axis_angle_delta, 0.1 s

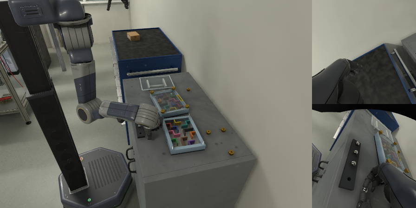R 275 -411 5, 6 -3 -100, 53 85 0, 3, tips 18 34 106, 19 58 108, 6 44 65, -10 41 58, -21 40 53. L 398 311 383, 0 0 -100, -100 0 0, 96, tips 15 12 123, 21 -106 124, 4 -106 125, -13 -107 122, -28 -104 102. Base. Camera 17 -979 643, 36 72 -60, 90 -44 0

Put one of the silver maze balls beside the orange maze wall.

right position: 0.1 -0.1 1.1; gripper: 0.0; thumb: 0.0 0.3 -0.2; index: 0.1 -0.4 -0.2; middle: 0.0 0.0 -0.1; ring: -0.1 0.1 -0.1; little: 0.0 0.1 -0.1
left rotation: 0.21 -0.98 -0.02 0.1
base: 0.0 0.0 0.0
